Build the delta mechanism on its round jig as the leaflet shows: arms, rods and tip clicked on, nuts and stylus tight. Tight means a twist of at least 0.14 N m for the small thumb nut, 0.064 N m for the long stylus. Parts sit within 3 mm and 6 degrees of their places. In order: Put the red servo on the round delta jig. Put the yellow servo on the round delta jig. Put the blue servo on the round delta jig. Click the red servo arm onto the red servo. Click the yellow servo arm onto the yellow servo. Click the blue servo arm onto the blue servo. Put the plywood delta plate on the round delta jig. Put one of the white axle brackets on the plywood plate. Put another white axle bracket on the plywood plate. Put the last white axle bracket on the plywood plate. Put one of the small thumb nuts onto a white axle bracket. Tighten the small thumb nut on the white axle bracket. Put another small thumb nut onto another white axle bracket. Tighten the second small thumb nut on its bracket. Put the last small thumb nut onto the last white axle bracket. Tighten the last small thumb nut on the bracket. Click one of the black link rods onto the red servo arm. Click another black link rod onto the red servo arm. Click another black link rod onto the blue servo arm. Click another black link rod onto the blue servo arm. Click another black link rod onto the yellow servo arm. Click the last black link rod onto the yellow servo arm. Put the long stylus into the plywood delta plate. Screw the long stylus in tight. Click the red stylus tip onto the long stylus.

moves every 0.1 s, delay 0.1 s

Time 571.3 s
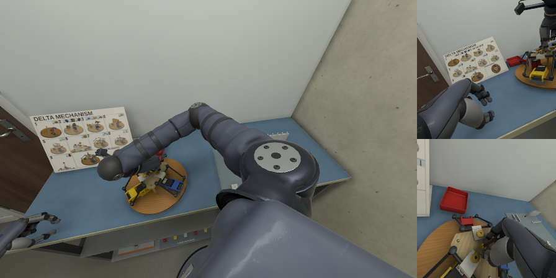C545 R433635335491599506551499586002t514535624i516559625m507545563r490543556l478542551e489575353 L361641282527588538520534408016t515469624i524438625m506437625r490460566l479461559e394599176 E445546

Rt505510497i501492497
Rt502504499i500497499e499495501
R500499501t500499500i500501500
Rt500498500i500502500e497494500
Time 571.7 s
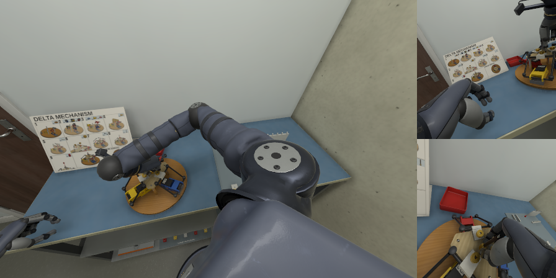C546 R433635335491599506551499586003t514535624i516559625m507545563r490543556l478542551e489574353 L361641282527588538520534408016t515469624i524438625m506437625r490460566l479461559e393599175 E445546

Rt500497500i500503500
hold
hold
R500497499t501500500m500500501r500500501l500500501
